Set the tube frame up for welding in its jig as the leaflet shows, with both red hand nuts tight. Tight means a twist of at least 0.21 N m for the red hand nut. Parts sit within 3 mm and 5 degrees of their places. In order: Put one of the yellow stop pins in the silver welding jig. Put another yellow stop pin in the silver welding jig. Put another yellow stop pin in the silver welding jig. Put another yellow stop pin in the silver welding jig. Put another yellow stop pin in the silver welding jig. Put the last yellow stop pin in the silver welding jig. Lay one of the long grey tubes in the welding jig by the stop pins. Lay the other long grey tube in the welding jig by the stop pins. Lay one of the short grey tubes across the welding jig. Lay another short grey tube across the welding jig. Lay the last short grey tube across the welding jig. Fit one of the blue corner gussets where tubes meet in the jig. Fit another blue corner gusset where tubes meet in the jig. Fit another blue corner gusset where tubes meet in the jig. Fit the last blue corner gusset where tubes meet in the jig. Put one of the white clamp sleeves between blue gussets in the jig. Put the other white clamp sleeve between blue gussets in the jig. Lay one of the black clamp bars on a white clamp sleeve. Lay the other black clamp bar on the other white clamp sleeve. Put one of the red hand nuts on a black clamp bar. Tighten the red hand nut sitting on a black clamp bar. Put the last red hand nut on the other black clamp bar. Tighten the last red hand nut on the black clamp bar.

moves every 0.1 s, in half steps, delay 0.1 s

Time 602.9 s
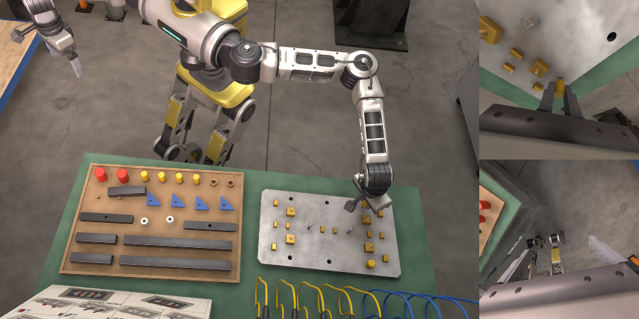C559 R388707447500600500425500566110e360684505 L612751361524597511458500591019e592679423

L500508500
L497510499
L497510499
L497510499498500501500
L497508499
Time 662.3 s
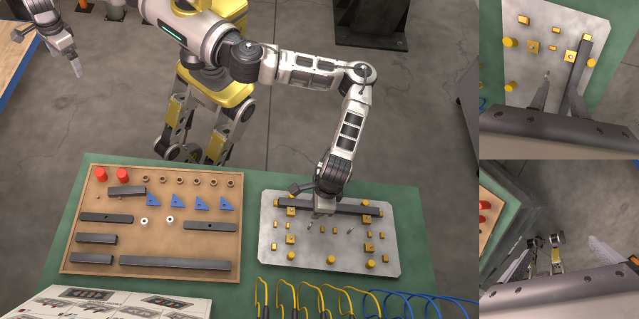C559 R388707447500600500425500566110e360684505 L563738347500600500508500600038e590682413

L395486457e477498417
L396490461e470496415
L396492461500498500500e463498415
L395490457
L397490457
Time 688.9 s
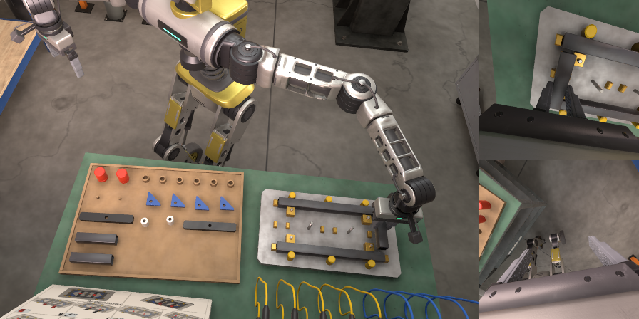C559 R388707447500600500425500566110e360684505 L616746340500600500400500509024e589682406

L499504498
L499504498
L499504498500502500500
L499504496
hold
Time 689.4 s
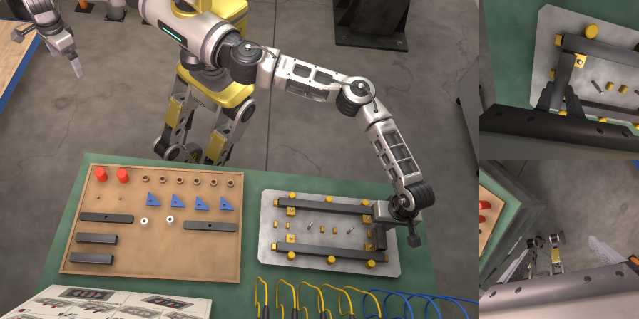C559 R388707447500600500425500566110e360684505 L616747340500600504400500509024e587682403

L501504497
L502506499
L501506502496500499500
L499504503492500500500
L499504504492500500500
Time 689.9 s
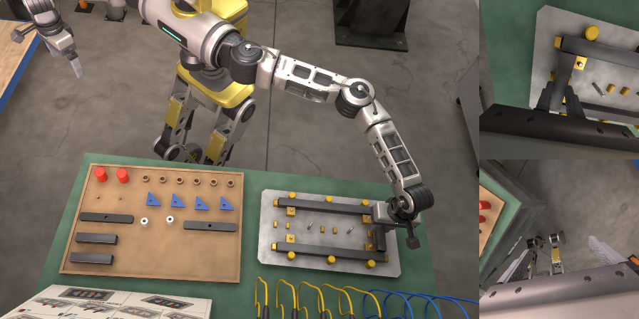C559 R388707446500600500425500566110e360684505 L616748339500600503400500509024e587682403

L499508503e504510511
L500510500
L500510500
L500510500
L500510500
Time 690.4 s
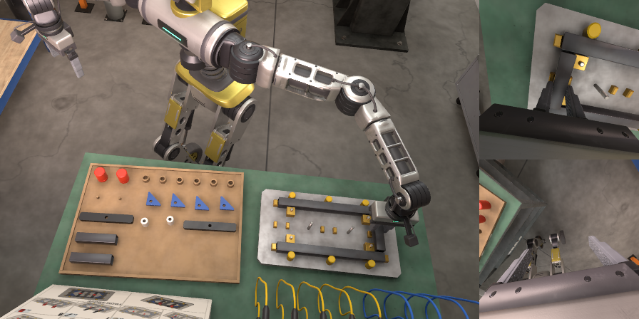C559 R388707447500600500425500566110e360684505 L616751340500600500400500509024e588684406

L500510500
L500508500
L500506500
L500504500
hold
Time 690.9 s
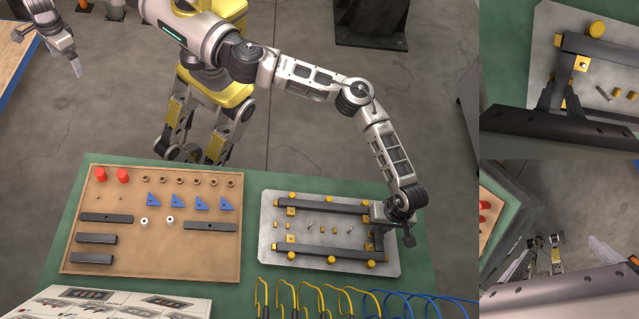C559 R388707447500600500425500566110e360684505 L616753340500600500400500509024e588684405

hold
L500500500
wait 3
L500502500500500500515
L500502500500500500510
hold
hold
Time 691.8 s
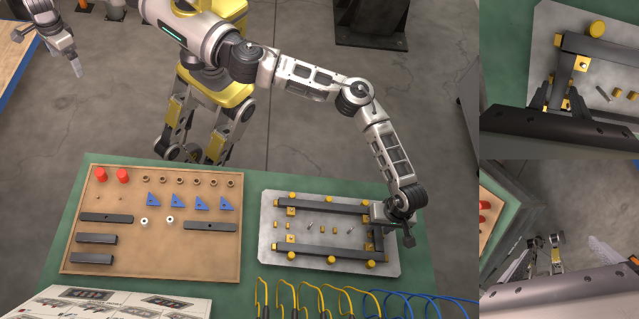C559 R388707447500600500425500566110e360684505 L616753340500600500400500509034e588684405

L500492500
L500476500
L488458502500502500500
L460446500500508500500
L432446496500516500500
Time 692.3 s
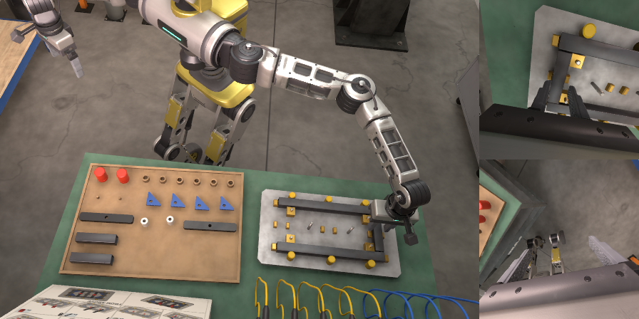C559 R388707447500600500425500566110e360684505 L612745340500600499401500512034e589681408

L408464493501520502500e506492519
L395484491501522502500e502498512
L393496491500522500500e501500504
L394502495500524500500e499500496
L391504494501524502500e496498489
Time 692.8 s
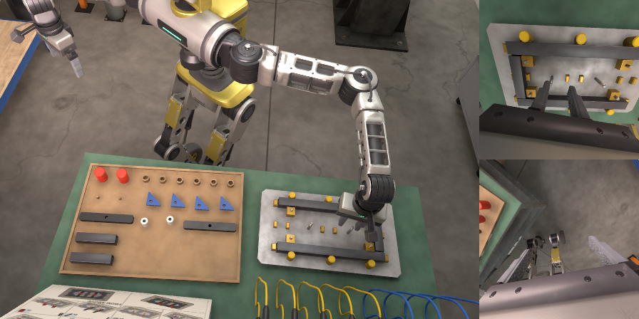C559 R388707447500600500425500566110e360684505 L588740338501600499404501530034e590680411

L391504492501524502504e494502475
L390502490501524502500
L389502494500524500497
L389502499500524500500
L389500499501524502500
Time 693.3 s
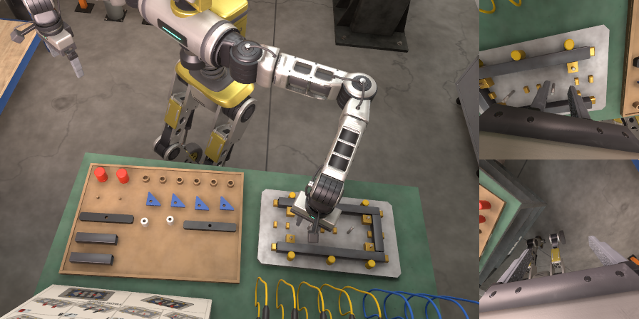C559 R388707447500600500425500566110e360684505 L559741337500600499414501550035e588680404

L393498498501524502500
L392498496500524500500
L391500494500524500500
L391500492500524500505
L389498494500524500500
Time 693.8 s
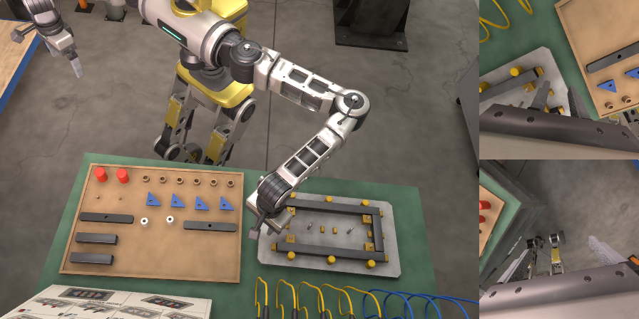C559 R388707447500600500425500566110e360684505 L530741336500600499427501568035e581680390

L388498497501524502497
L389500494501524502500
L389502494500524500500
L389500494500524500500
Re499500498 L389498494500524500500e420500443
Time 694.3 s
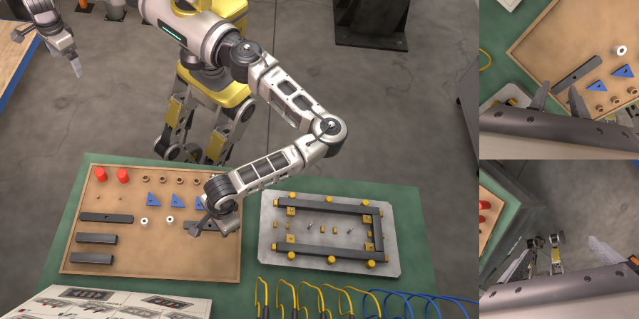C559 R388707447500600500425500566110e360684505 L497741335500600500446500584038e560682368

L391498494498524501500
L393500493499524503505
L395502493501524502500
L393502493500524500497
L393500491500524500500
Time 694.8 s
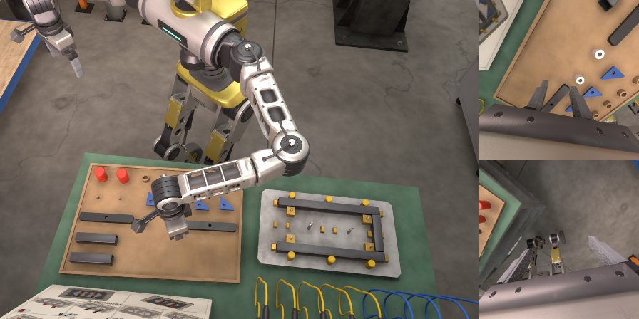C559 R388707447500600500425500566110e360684505 L468741333500600500466500594039e536682357

L391500492500524500500
L389498494498524501500
L389498494498524501500
L391498494499524503500
L394502495499524503505
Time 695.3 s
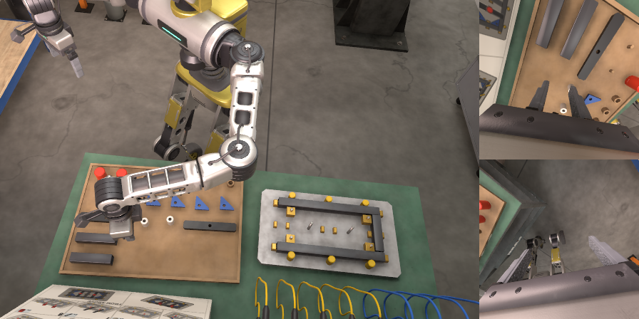C559 R388707447500600500425500566110e360684505 L441741332500600500486500599039e512683355

L396508495498522501500
L408514495500520500500
L438524496500514500497
L470526497498508501500
L491516497498504501507
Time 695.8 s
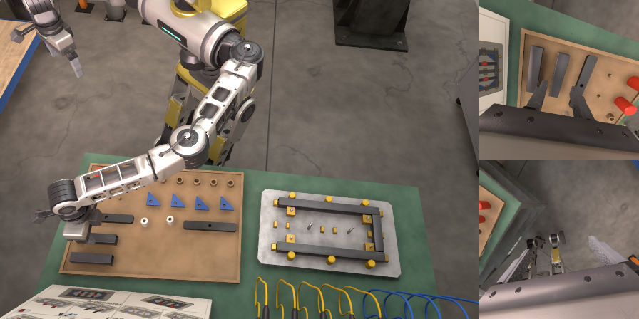C559 R388708447500600500425500566110e360684505 L419744332500600501503499600044e484685363

hold
hold
hold
hold
hold
L499518496
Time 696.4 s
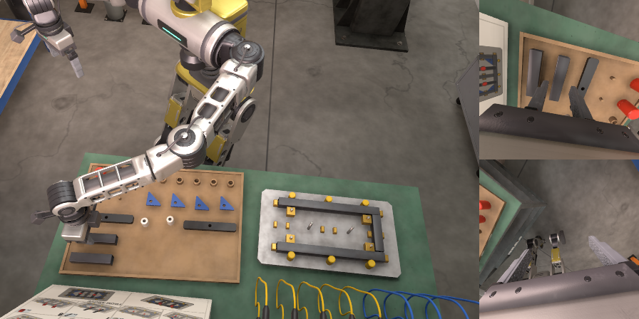C559 R388707447500600500425500566110e360684505 L418746331500600500504500600041e482686364

L501536496
L499542498
L499534498
L500524500
L502516499
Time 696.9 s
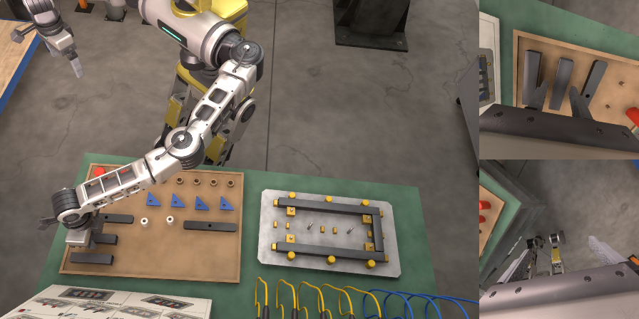C559 R388707447500600500425500566110e360684505 L418754331500600500504500600041e481690365

hold
L499502498
L499500498500500500460
hold
hold
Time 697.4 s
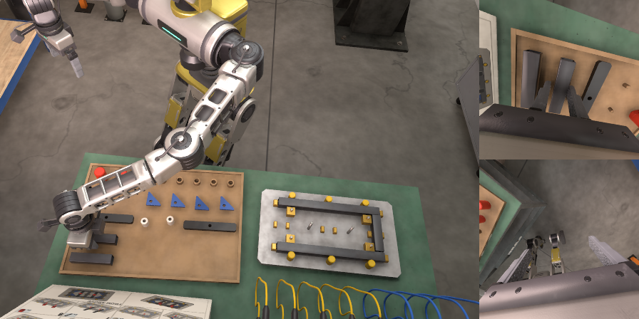C559 R388707447500600500425500566110e360684505 L418755330500600500504500600025e480691365

hold
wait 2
L500480500
L502458499
L511434501
L526426502500498500500
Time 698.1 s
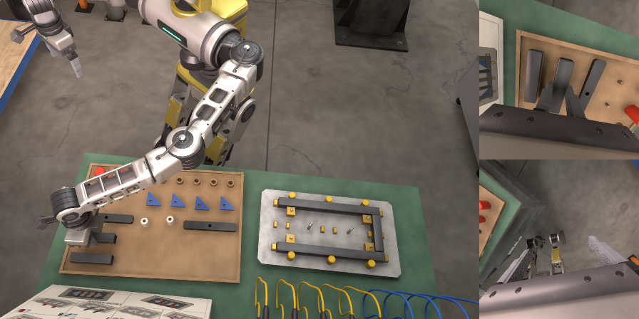C559 R388707447500600500425500566110e360684505 L419750330500600500504500600024e481688364

L558434505500486500500
L588454508500474500500
L605476507500468500500
L609492508502468499500e619490480
L611498507502470499500
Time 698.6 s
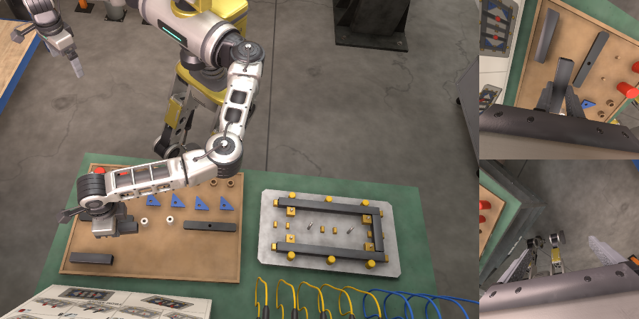C559 R388707447500600500425500566110e360684506 L438737332500600499486501599024e504682356

L611500506502470499500
L611500506502470499500
L611498506502470499500
L611498506502470499500
L612502505500470500500
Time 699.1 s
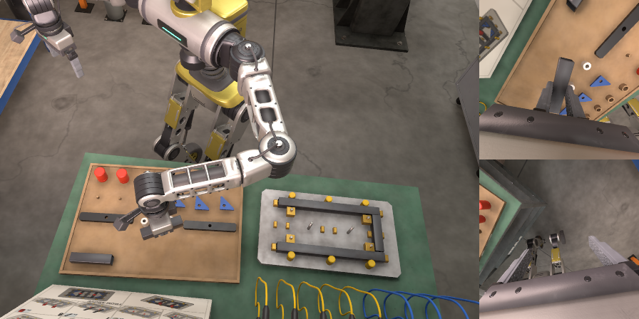C559 R388708447500600500425500566110e360684506 L468737333500600500459500591024e534681356

L611502507500470500500
L610500510502470499500
L612500511502470499500
L614502509500470500500
L613500507499470498500
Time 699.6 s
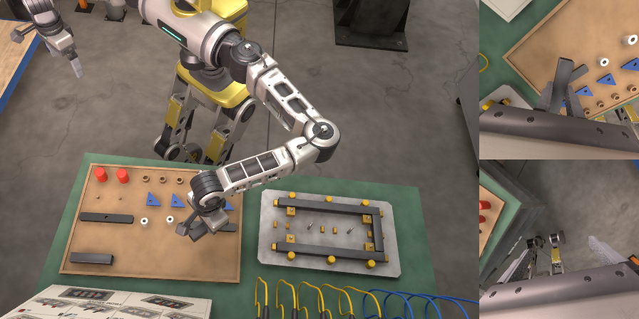C559 R388707447500600500425500566110e360684506 L498737335499600500435500576024e560681368

L611498506501472497500
L609498506502472499500
L609498508500470500500e557500568
L607498509500470500500e550502568
L607498507500470500500e543502566
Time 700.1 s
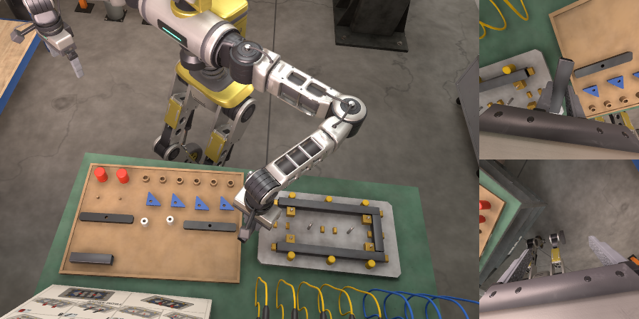C559 R388708447500600500425500566110e360684506 L528737337500600500417500556024e578680386

L609500506500470500500e534500563
L613502507501470497500e529500560
L612500505501472497500e523500556
L611500506500472500500e520500550
L609504506500472500500e512506546
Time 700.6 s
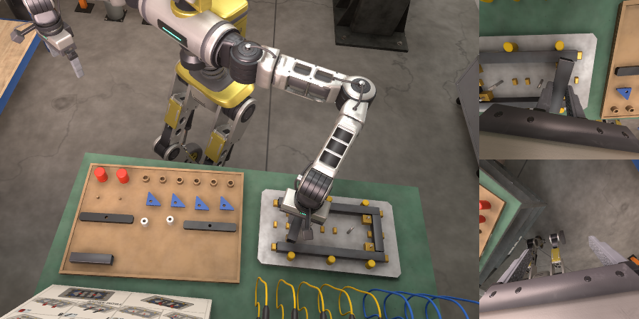C559 R388707447500600500425500566110e360684506 L557737338500600500405500532024e587681402

L605510507500472500500
L590522508499476498500
L571530505499480498500
L540530502499488498500
L515522500
